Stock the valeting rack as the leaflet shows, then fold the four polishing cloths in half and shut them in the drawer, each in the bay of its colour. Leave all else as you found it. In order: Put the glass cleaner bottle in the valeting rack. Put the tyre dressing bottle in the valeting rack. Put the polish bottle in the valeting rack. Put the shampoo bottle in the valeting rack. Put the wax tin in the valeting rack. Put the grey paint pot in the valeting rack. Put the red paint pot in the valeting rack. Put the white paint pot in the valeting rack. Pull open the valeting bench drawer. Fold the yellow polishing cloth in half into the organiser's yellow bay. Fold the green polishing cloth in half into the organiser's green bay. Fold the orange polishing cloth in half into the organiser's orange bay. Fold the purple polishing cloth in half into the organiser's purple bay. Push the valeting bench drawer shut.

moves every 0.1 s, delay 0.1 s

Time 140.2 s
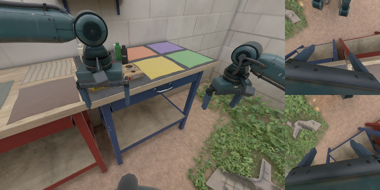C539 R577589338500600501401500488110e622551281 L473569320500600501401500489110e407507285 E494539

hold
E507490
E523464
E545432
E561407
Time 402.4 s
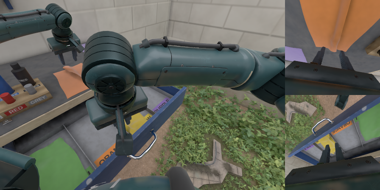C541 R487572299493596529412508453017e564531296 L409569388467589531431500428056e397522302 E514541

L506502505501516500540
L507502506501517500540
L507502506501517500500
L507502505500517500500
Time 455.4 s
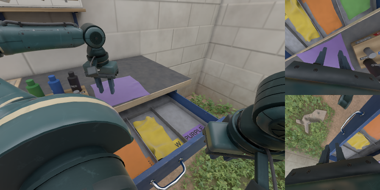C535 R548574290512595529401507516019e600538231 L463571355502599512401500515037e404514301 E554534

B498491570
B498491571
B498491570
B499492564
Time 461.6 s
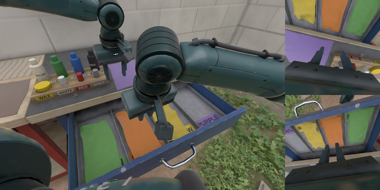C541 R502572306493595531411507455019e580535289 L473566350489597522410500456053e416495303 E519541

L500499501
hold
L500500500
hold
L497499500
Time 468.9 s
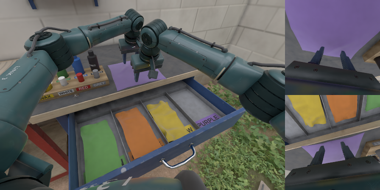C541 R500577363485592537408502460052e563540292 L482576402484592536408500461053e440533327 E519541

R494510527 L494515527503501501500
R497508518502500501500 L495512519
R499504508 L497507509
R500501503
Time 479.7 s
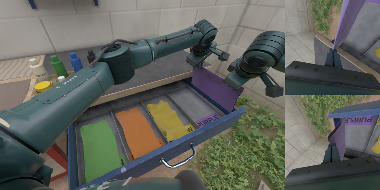C541 R589574344535579551426557463002e619538261 L569575383535579550426556464002e485540319 E519541

R506530503 L505531505
R505525502 L504525504
R503518502 L503517503500500499500
R501509502 L501509502
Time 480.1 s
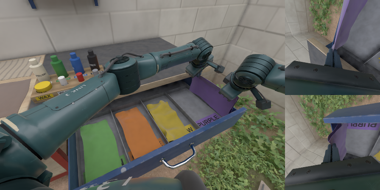C541 R591584345536578551427557463002e620542260 L571586384536578551426557464002e488545317 E519541

R500503501500500499500
hold
hold
hold
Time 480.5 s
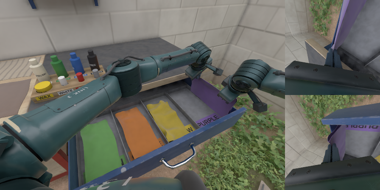C541 R592587346536578551427558463002e620544261 L572589385536578551427557464002e489546317 E519541

hold
hold
hold
hold
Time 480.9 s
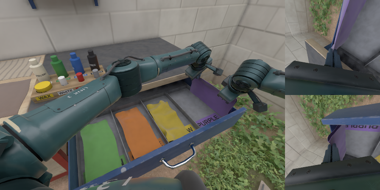C541 R592587346536578551427558463002e620544261 L572588385536578551427557464002e489546317 E519541

hold
hold
hold
hold
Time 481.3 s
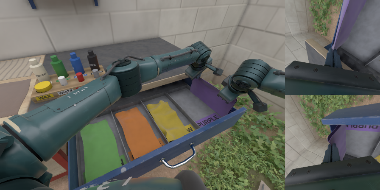C541 R592587346536578551427558463002e620544261 L572588385536578551427557464002e489546317 E519541

hold
hold
hold
R500505501e500499500 L500505501
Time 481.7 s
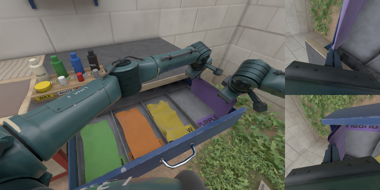C541 R592587346536578551427558463002e620544261 L572588385536578551427557464002e489546317 E519541

R499511502e500501500 L499510502
R497516503 L498515503
R495519503 L497517503
R492519500500500502500 L492516501500500502500
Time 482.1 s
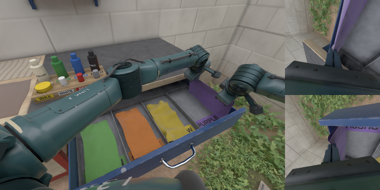C541 R591591347536578551427558463002e619545261 L571593386536578551426557464002e489548317 E519541

R488517498499499504500 L486515499499500504500
R484515496498499505500 L483514497498500505500
R483514495497500505500 L481514496497500505500e487501509
R483513494497500507500 L481514494496500507500e490500506
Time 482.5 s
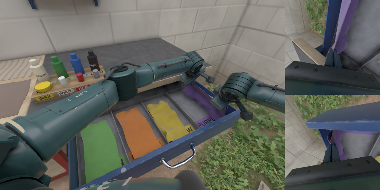C541 R586599346532581550425554462002e618549263 L566599385533581549424553463002e485551318 E519541

R482514493496500508500 L482513493496500508500
R482515492496500508500 L484514492496500508500
R483514492496500508500 L485514492496500508500
R490509495 L491509495
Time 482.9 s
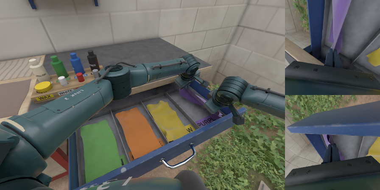C541 R579605343523586545419543459002e617552264 L559605382524586545419543460002e481552320 E519541

R497503498499500502500 L497503498499500502500
hold
hold
hold
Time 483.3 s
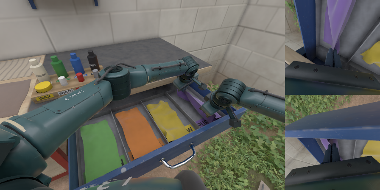C541 R576607342519588543418538458002e616553263 L556607381520588543417538460002e481552320 E519541

R500500500
hold
R496503499499500502500 L496503499499500503500
R490510496497500507500 L488509496497500507500
R485515494495500510500 L484514493496500509500
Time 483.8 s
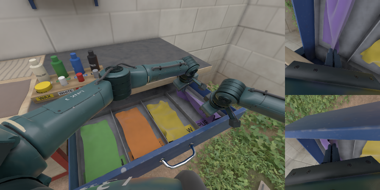C541 R575608341517589542417536458002e616553263 L555608381517589542416535459002e481552320 E519541

R484516493495500511500 L483516493495500510500
R486514493496500509500 L486515493496500510500
R491511494497500507500 L491511494497500508500
R494507496498500505500e501499499 L494507497498500505500
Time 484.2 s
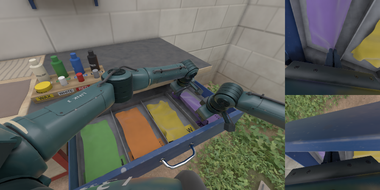C541 R568615338503593536412520456002e616558263 L548615377503593535412519457002e483554319 E519541

R498502498499500502500e501499499 L497503499
R500500499e500499500
hold
hold
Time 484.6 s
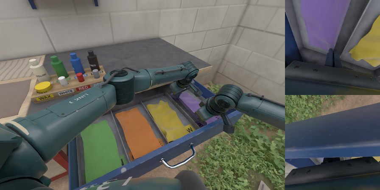C541 R568616337501594535412518456002e616558262 L548616377502594535411517457002e484555318 E519541

R499499500500500500518 L499499500500500500518
R499495500 L499495499
R496485498 L497485499
R494476496 L496475498
